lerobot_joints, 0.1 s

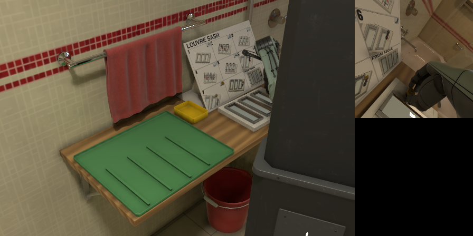R joints -25 30 75 -27 -80 48, 721 216 53, 0 0 -100, 92 -40 0, 17, tips 20 37 148, 31 74 150, 8 74 149, -13 52 67. Torso joints 641. Base. Camera -752 54 832, 77 32 -55, 38 -93 0
{"j1.pos": -25.3, "j2.pos": 30.1, "j3.pos": 74.5, "j4.pos": -27.2, "j5.pos": -79.5, "j6.pos": 47.5, "grip.pos": 15, "thumb_x.pos": 20.0, "thumb_y.pos": 37.4, "thumb_z.pos": 148.4, "index_x.pos": 31.0, "index_y.pos": 73.8, "index_z.pos": 149.7, "middle_x.pos": 7.9, "middle_y.pos": 73.5, "middle_z.pos": 149.4, "ring_x.pos": -13.4, "ring_y.pos": 52.0, "ring_z.pos": 67.4, "t1.pos": 640.8, "forward.pos": 0.0, "left.pos": 0.0, "turn_left.pos": 0.0}

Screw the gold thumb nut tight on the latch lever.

{"j1.pos": -27.7, "j2.pos": 34.7, "j3.pos": 66.4, "j4.pos": -34.2, "j5.pos": -86.4, "j6.pos": 66.1, "grip.pos": 2, "thumb_x.pos": 20.4, "thumb_y.pos": 45.0, "thumb_z.pos": 146.3, "index_x.pos": 30.0, "index_y.pos": 69.2, "index_z.pos": 148.4, "middle_x.pos": 7.8, "middle_y.pos": 69.6, "middle_z.pos": 147.8, "ring_x.pos": -13.4, "ring_y.pos": 52.1, "ring_z.pos": 67.4, "t1.pos": 640.7, "forward.pos": 0.0, "left.pos": 0.0, "turn_left.pos": 0.0}
